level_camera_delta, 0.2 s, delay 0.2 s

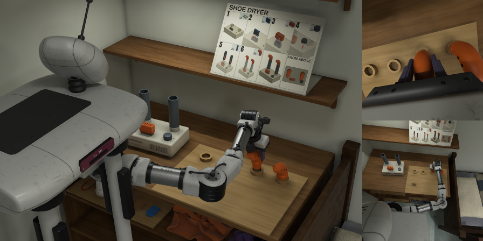R 263 1143 1653, 19 94 29, 84 0 -54, 42. Base. Camera 2064, -2 51 86, 100 3 0

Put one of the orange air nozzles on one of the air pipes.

R499484500500500500490 B500500500
